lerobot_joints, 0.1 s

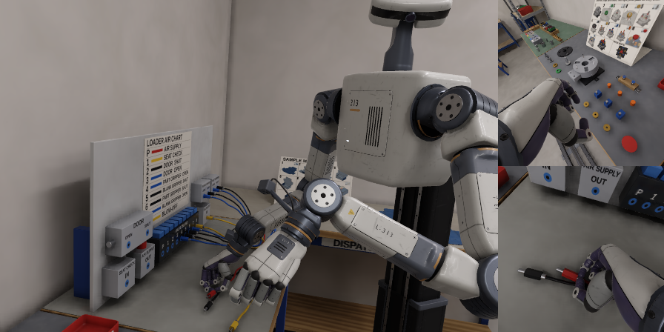R joints -14 26 -19 100 -4 -54 88, 414 -250 -2, 15 38 -91, 66 -72 -19, 0, tips 18 35 106, 20 50 108, 6 44 65, -9 40 58, -21 40 52. L joints 14 32 -28 120 7 -84 79, 523 198 228, 20 -29 -93, -82 -57 0, 18, tips 17 -24 106, 17 -70 107, 6 -44 74, -10 -40 66, -22 -39 60. Torso joints 936. Base. Camera 804 788 574, -41 -90 -16, -91 41 7
{"right_j1.pos": -13.6, "right_j2.pos": 26.0, "right_j3.pos": -19.2, "right_j4.pos": 100.3, "right_j5.pos": -3.8, "right_j6.pos": -54.0, "right_j7.pos": 88.3, "right_grip.pos": 0, "right_thumb_x.pos": 17.8, "right_thumb_y.pos": 34.8, "right_thumb_z.pos": 106.1, "right_index_x.pos": 19.6, "right_index_y.pos": 49.6, "right_index_z.pos": 107.8, "right_middle_x.pos": 6.4, "right_middle_y.pos": 43.6, "right_middle_z.pos": 65.3, "right_ring_x.pos": -9.5, "right_ring_y.pos": 40.2, "right_ring_z.pos": 58.0, "right_little_x.pos": -21.2, "right_little_y.pos": 40.0, "right_little_z.pos": 52.4, "left_j1.pos": 13.9, "left_j2.pos": 32.1, "left_j3.pos": -28.3, "left_j4.pos": 120.2, "left_j5.pos": 6.5, "left_j6.pos": -84.4, "left_j7.pos": 78.7, "left_grip.pos": 19, "left_thumb_x.pos": 17.2, "left_thumb_y.pos": -23.5, "left_thumb_z.pos": 106.4, "left_index_x.pos": 17.2, "left_index_y.pos": -70.1, "left_index_z.pos": 107.1, "left_middle_x.pos": 6.4, "left_middle_y.pos": -43.8, "left_middle_z.pos": 73.9, "left_ring_x.pos": -10.2, "left_ring_y.pos": -40.3, "left_ring_z.pos": 65.8, "left_little_x.pos": -21.8, "left_little_y.pos": -38.7, "left_little_z.pos": 59.9, "t1.pos": 936.5, "forward.pos": 0.0, "left.pos": 0.0, "turn_left.pos": 0.0}

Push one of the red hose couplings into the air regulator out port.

{"right_j1.pos": -14.1, "right_j2.pos": 26.4, "right_j3.pos": -18.9, "right_j4.pos": 101.8, "right_j5.pos": -3.6, "right_j6.pos": -55.3, "right_j7.pos": 88.1, "right_grip.pos": 0, "right_thumb_x.pos": 19.8, "right_thumb_y.pos": 53.7, "right_thumb_z.pos": 94.9, "right_index_x.pos": 23.7, "right_index_y.pos": 31.5, "right_index_z.pos": 93.3, "right_middle_x.pos": 6.4, "right_middle_y.pos": 44.6, "right_middle_z.pos": 63.3, "right_ring_x.pos": -9.5, "right_ring_y.pos": 41.0, "right_ring_z.pos": 57.2, "right_little_x.pos": -21.2, "right_little_y.pos": 41.0, "right_little_z.pos": 51.4, "left_j1.pos": 13.8, "left_j2.pos": 32.1, "left_j3.pos": -28.3, "left_j4.pos": 120.4, "left_j5.pos": 6.5, "left_j6.pos": -84.5, "left_j7.pos": 78.7, "left_grip.pos": 19, "left_thumb_x.pos": 17.2, "left_thumb_y.pos": -22.6, "left_thumb_z.pos": 106.4, "left_index_x.pos": 17.2, "left_index_y.pos": -70.0, "left_index_z.pos": 107.2, "left_middle_x.pos": 6.2, "left_middle_y.pos": -43.9, "left_middle_z.pos": 73.5, "left_ring_x.pos": -10.2, "left_ring_y.pos": -40.5, "left_ring_z.pos": 65.4, "left_little_x.pos": -21.5, "left_little_y.pos": -38.7, "left_little_z.pos": 59.8, "t1.pos": 936.2, "forward.pos": 0.0, "left.pos": 0.0, "turn_left.pos": 0.0}
